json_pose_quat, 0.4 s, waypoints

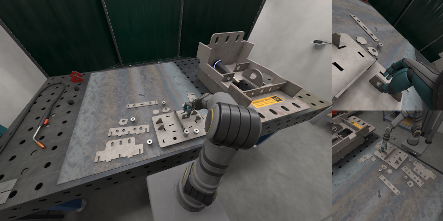R 443 -142 84, 0 10 -99, 100 1 0, 20, tips 12 23 105, 18 56 105, 4 56 106. Base. Camera 15 135 628, 65 -21 -73, -30 -95 0
{"arm": {"position": [0.443, -0.142, 0.084], "rotation": [0.037, -0.703, -0.709, -0.034], "gripper": 0.020, "thumb": [0.012, 0.023, 0.105], "index": [0.018, 0.056, 0.105], "middle": [0.004, 0.056, 0.106]}, "base": [0.000, 0.000, 0.000]}

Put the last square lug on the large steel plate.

{"arm": {"position": [0.445, -0.141, 0.069], "rotation": [0.039, -0.699, -0.713, -0.033], "gripper": 0.019, "thumb": [0.012, 0.025, 0.104], "index": [0.018, 0.055, 0.105], "middle": [0.004, 0.054, 0.105]}}
